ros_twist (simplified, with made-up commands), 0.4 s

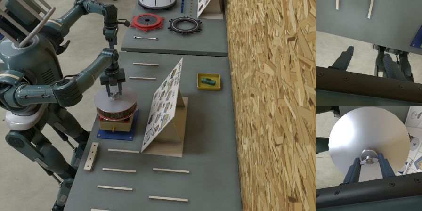R 411 -17 1029, 0 0 -100, 95 31 0, 40. L 330 332 1052, 0 0 -100, 3 -100 0, 70. Base. Camera 769 -1126 2019, -10 72 -68, 99 12 -1

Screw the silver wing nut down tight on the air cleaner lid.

right_twist: {linear: {x: 0.000, y: 0.000, z: 0.000}, angular: {x: 0.00, y: 0.00, z: -0.14}}
right_gripper: {position: 0.030}
left_twist: {linear: {x: 0.000, y: 0.000, z: 0.000}, angular: {x: 0.00, y: 0.00, z: 0.00}}
left_gripper: {position: 0.070}
cmd_vel: {linear: {x: 0.000, y: 0.000}, angular: {z: 0.000}}
